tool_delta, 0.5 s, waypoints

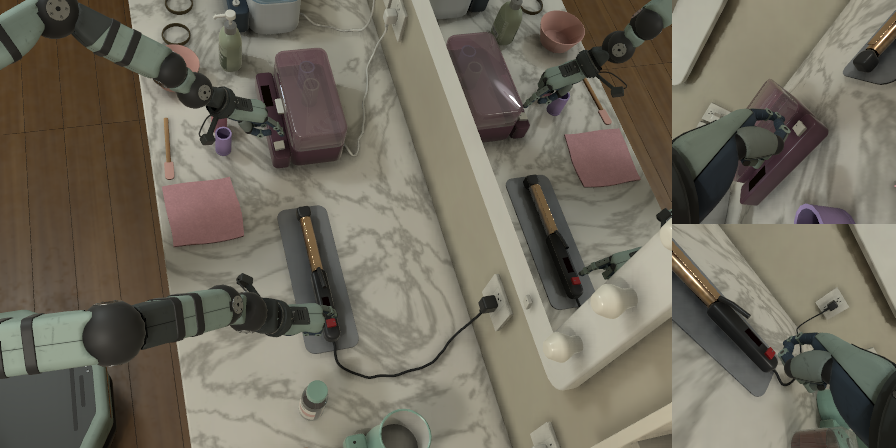R 121 1392 542, 17 98 4, 96 -17 22, 0, tips 28 66 79, 24 92 102, 5 33 54, -8 31 50. L 0 1382 972, 17 99 4, -96 17 -22, 0, tips 27 -65 79, 24 -92 102, 4 -34 54, -8 -32 49. Camera 1461, 11 87 48, 99 -12 0

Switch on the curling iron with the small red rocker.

R500499501500500500500t500500500i500501500m500500500r500500501 L501500501500500500500i500499500m500500500r500500500
